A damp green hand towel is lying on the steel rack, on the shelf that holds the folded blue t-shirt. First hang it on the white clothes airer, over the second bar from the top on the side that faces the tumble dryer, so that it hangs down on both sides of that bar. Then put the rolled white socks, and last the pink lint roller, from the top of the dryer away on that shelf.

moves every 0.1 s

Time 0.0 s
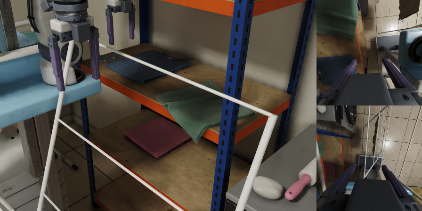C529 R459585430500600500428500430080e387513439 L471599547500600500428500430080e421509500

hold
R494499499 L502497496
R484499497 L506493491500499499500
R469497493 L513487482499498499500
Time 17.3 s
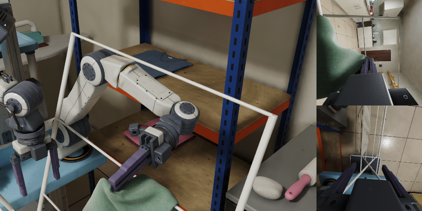C529 R428656424500600500428500430080e358582443 L481618382440514421492401489003e463595478

hold
hold
hold
hold
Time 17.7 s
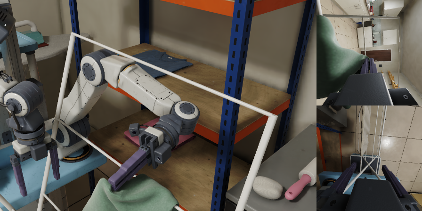C529 R428656424500600500428500430080e358582443 L481618382440514421492401489003e463595478

hold
hold
hold
hold
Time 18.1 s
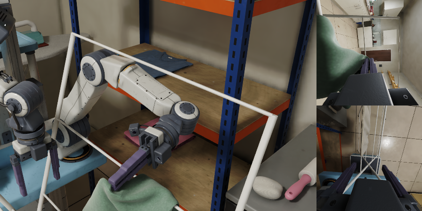C529 R428656424500600500428500430080e358582443 L481618382440514421492401489003e463595478

hold
hold
hold
hold
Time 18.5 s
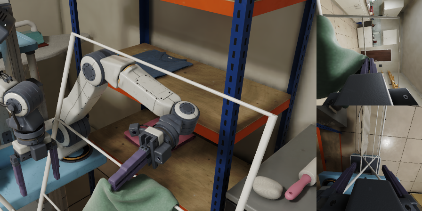C529 R428656424500600500428500430080e358582443 L481618382440514421492401489003e463595478

hold
hold
hold
hold
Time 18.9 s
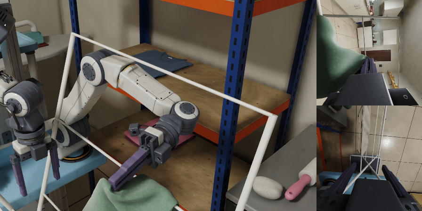C529 R428656424500600500428500430080e358582443 L481618382440514421492401489003e463595478

hold
hold
hold
hold
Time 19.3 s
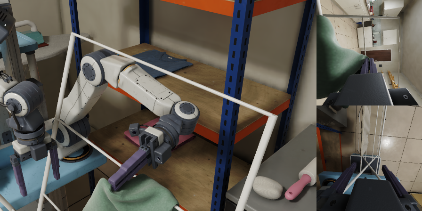C529 R428656424500600500428500430080e358582443 L481618382440514421492401489003e463595478

hold
hold
hold
hold
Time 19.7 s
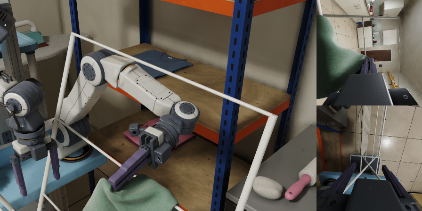C529 R428656424500600500428500430080e358582443 L481618382440514421492401489003e463595478

hold
hold
hold
hold
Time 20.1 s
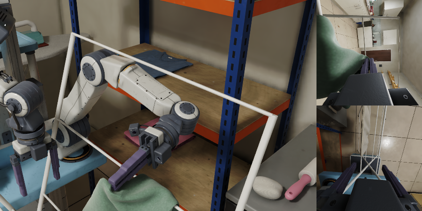C529 R428656424500600500428500430080e358582443 L481618382440514421492401489003e463595478

hold
hold
hold
hold
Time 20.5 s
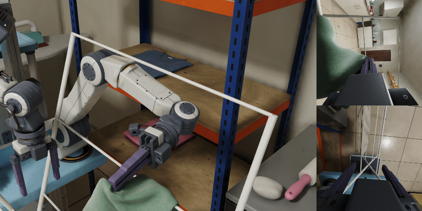C529 R428656424500600500428500430080e358582443 L481618382440514421492401489003e463595478

hold
hold
hold
hold
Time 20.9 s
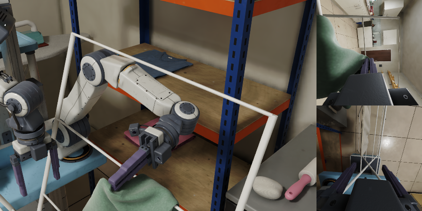C529 R428656424500600500428500430080e358582443 L481618382440514421492401489003e463595478

L500499500500500500532
hold
L500497500
L501496501
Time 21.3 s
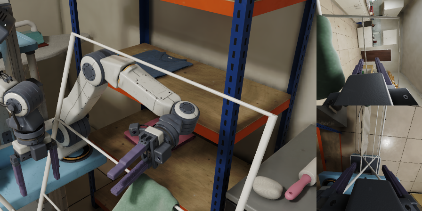C529 R428656424500600500428500430080e358582443 L481617382440514421492401489035e463595478

L505490506497499501500
L513485514494498503500
L527484524492495502500
L541487531491491499497
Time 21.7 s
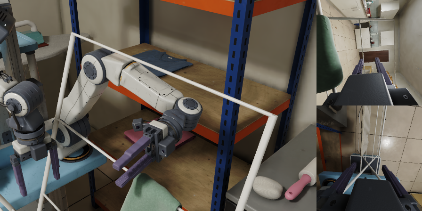C529 R428656424500600500428500430080e358582443 L485614386442508419494400494035e464595480

L553496535493487494500
L559506535496484489478
L555517531503484486500
L547524527509486485510
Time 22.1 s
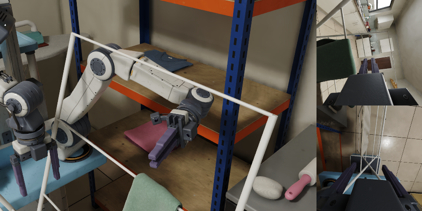C529 R428656424500600500428500430080e358582443 L503614397456509410486401497010e467594487

L539528523514487485500
L535530522517488486512
L534530522518489486500
L534530522518489486510
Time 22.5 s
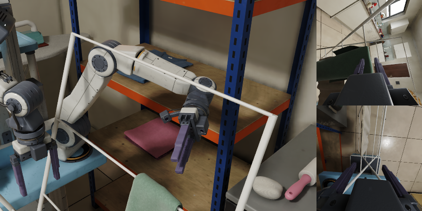C529 R428656424500600500428500430080e358582443 L514622403470527408473406481030e466593490

L534530523518489485500
L534529524518488485510
L534529525519489485500
L535529526519489486510
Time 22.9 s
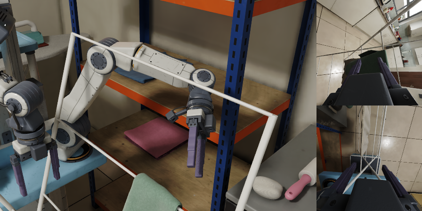C529 R428656424500600500428500430080e358582443 L527634411490551414460419457050e465592492

L536528526519489486500
L536528527518489486511
L536527528518489485500
L537527529518489485508
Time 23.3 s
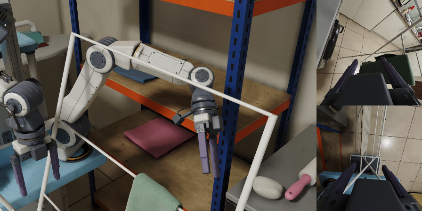C529 R428656424500600500428500430080e358582443 L539643420509567427455437437071e464592493

L537526529519489485500
L538526530519489485500
L539526531518489485500
L539526532518490484500
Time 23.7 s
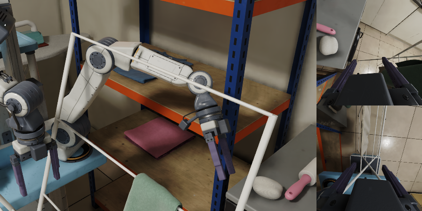C529 R428656424500600500428500430080e358582443 L551652430530577444455460420079e465592492

L540527534517490484500
L540528535517490483500
L540528536516491483500
L538527534514492483500
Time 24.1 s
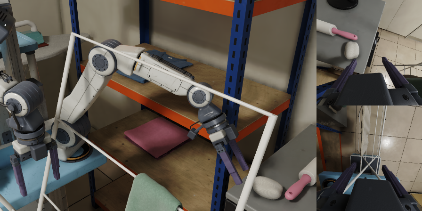C529 R428656424500600500428500430080e358582443 L565661441550579463459484410079e467593491

L532523529511494485500
L525519523508495488500
L515511514
hold
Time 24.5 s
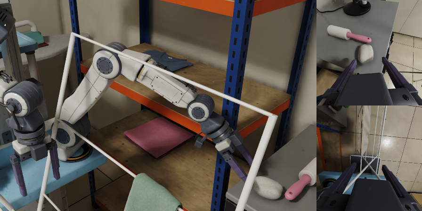C529 R428656424500600500428500430080e358582443 L574667449563574474463499407079e470595490

hold
hold
hold
hold
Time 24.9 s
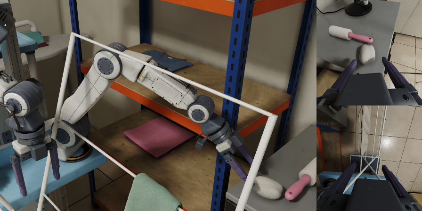C529 R428656424500600500428500430080e358582443 L574668449563573475464500407079e470595490

hold
hold
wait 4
L507508499
L514516497
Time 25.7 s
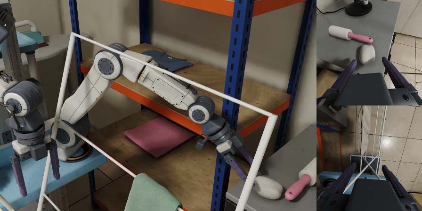C529 R428656424500600500428500430080e358582443 L575669449563573475464500407079e470595490

L522524495
L525526494
L523524494500499499500
L518520495
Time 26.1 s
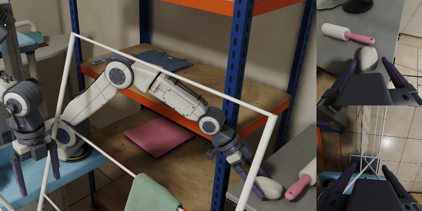C529 R428656424500600500428500430080e358582443 L583677447564573476464500407079e478602487

L511513496
L506507498500500500494
L503503499
L502502500500500500494
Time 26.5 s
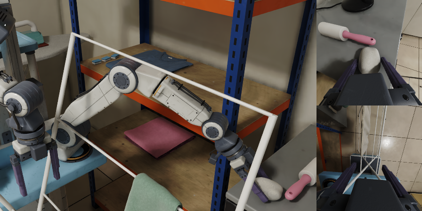C529 R428656424500600500428500430080e358582443 L585680446564573476464500407069e481604486

L501501500
L501500500500500500494
hold
L500500500500500500494
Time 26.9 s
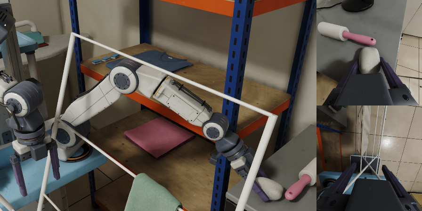C529 R428656424500600500428500430080e358582443 L585680446564573476464500407058e482605486

hold
L499500500500500500494
hold
L499498500500500500494
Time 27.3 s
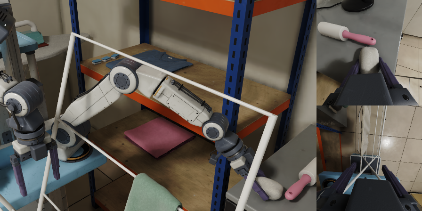C529 R428656424500600500428500430080e358582443 L585680446564573476464500407050e482605486

L496491501
L492483503500500500494
L489478504
L488478505500500500494
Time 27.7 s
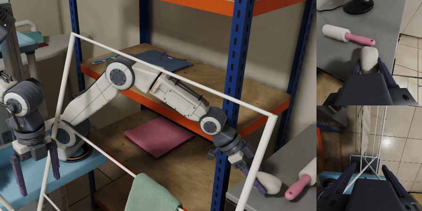C529 R428656424500600500428500430080e358582443 L583675447564573476464500407043e479602487

L491485504
L495491502500500500494
hold
L499499500500500500494
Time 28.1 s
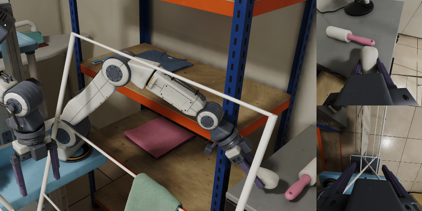C529 R428656424500600500428500430080e358582443 L581672448564573476464500407037e476600488

hold
L500500500500500500494
L496498503500500501490
L487495508500499502490
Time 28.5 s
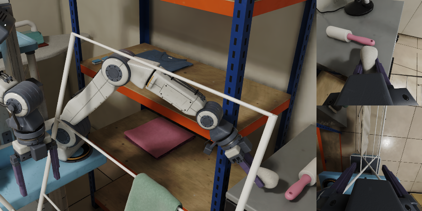C529 R428656424500600500428500430080e358582443 L580672448564573476464500407030e476600488

L474489515500498503490
L461483523500496505490
L451479531500495506490
L445477536499494507490
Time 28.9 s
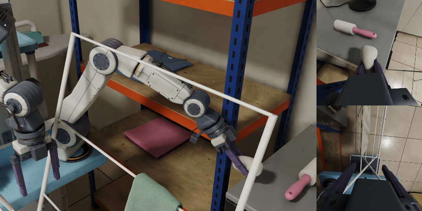C529 R428656424500600500428500430080e358582443 L568666456561576478469498405023e467593492

L442477539499494507490
L441476540499494506490
L442476542500493506490
L444476545501492505490
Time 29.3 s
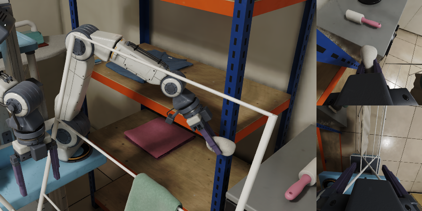C529 R428656424500600500428500430080e358582443 L549658470557580482476495403020e448585500

L452476551501491503490
L462476557502489501500
L481478563502488499500
L503481566503487497500
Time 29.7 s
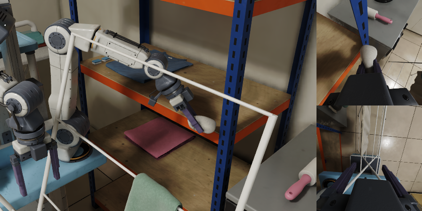C529 R428656424500600500428500430080e358582443 L539651488559580490487496401019e432582506

L524485566503486496500
L539489563503486494500
L547494560502487493500
L550497558502488492500
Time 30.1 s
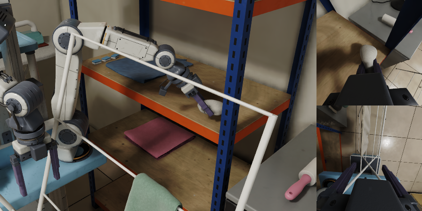C529 R428656424500600500428500430080e358582443 L551647508564577500502499400019e437582507

L547504549502490493500
L539512535501493495500
L531518521501496497500
L523520511
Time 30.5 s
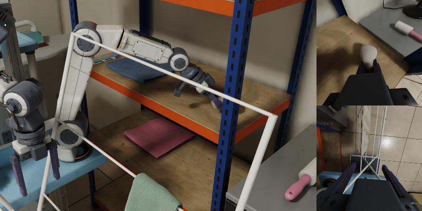C529 R428656424500600500428500430080e358582443 L563651519567574506509500400019e449584508

L516516505
L509511502
L504505500500500499540
L501503500500500500540
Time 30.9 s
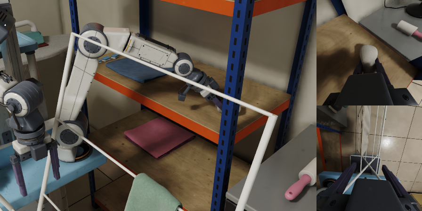C529 R428656424500600500428500430080e358582443 L567655520568573507510500400047e454586509

L500502500500500500540
L500501500500500500521
hold
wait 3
L493492499
